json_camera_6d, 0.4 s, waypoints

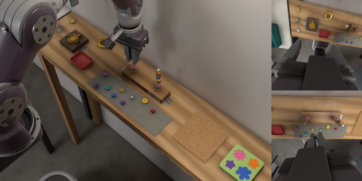R -9 -104 1102, 5 60 80, 85 40 -35, 13. L -238 -316 1145, 4 60 80, 72 53 -44, 94. Base. Camera 976, -5 -60 -80
{"right": {"position": [-0.009, -0.104, 1.102], "rotation": [0.531, -0.693, 0.488, 0.846, 0.400, -0.354], "gripper": 0.013}, "left": {"position": [-0.238, -0.316, 1.145], "rotation": [0.689, -0.598, 0.409, 0.723, 0.534, -0.437], "gripper": 0.094}, "base": [0.000, 0.000, 0.000]}

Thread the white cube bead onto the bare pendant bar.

{"right": {"position": [-0.016, -0.149, 1.124], "rotation": [0.654, -0.626, 0.425, 0.755, 0.503, -0.421], "gripper": 0.000}, "left": {"position": [-0.238, -0.316, 1.145], "rotation": [0.689, -0.598, 0.409, 0.723, 0.535, -0.437], "gripper": 0.094}, "base": [0.000, 0.000, 0.000]}
